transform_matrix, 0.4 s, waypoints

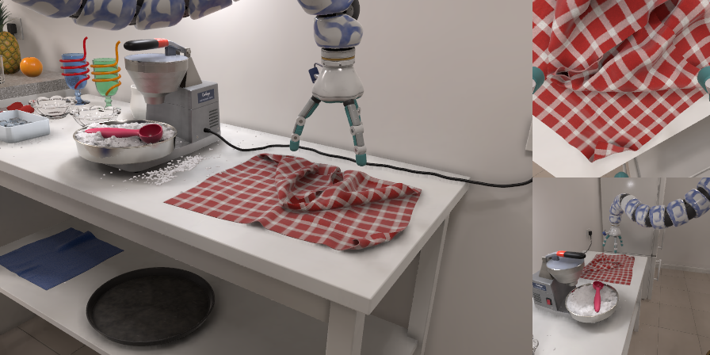R 683 -516 131, 9 -4 -100, 44 -90 8, 142, tips 0 -81 147, 70 40 147, -71 41 147. Camera -137 -893 406, 78 51 -36, 56 -83 3
matrix: 0.894 0.439 0.087 0.683 0.444 -0.895 -0.043 -0.516 0.059 0.077 -0.995 0.131; gripper: 0.142; thumb: 0.000 -0.081 0.147; index: 0.070 0.040 0.147; middle: -0.071 0.041 0.147

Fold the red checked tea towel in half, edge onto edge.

matrix: 0.894 0.440 0.086 0.682 0.444 -0.895 -0.044 -0.520 0.058 0.078 -0.995 0.135; thumb: 0.000 -0.081 0.146; middle: -0.070 0.041 0.147
